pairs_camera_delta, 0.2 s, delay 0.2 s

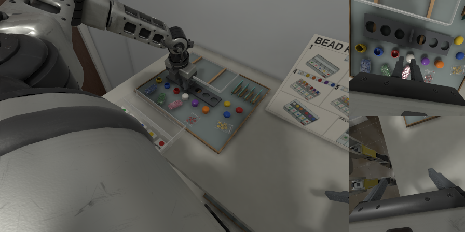R 310 211 343, -35 24 90, 71 -56 42, 110. L 36 -128 681, 15 47 87, 74 54 -41, 19. Base. Head 50 53. Camera 1344, 0 -61 -80

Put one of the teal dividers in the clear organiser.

R: position x=+0 y=+0 z=+0 | L: position x=+102 y=-16 z=+11 rotation rx=+3.6 ry=+2.6 rz=-2.0 | base forward=+0 left=+0 turn_left=+0.0
